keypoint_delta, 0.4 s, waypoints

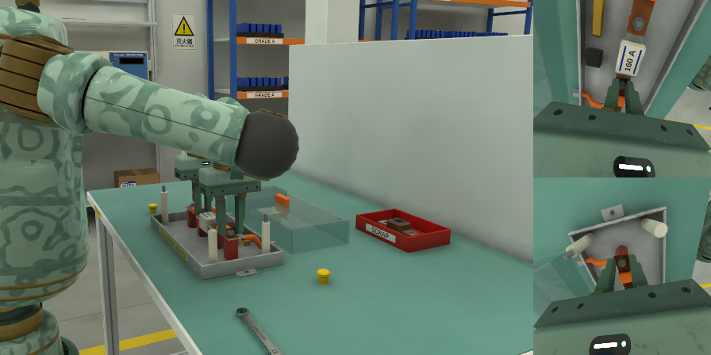R -69 323 963, 0 100 0, -89 0 -45, 25. L -140 324 1102, 0 100 1, -89 0 -46, 12. Base. Camera 392, 0 22 97, 100 0 0

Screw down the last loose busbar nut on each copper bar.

R501500499502499504496499496 L501500499487500492512500508 B500500500
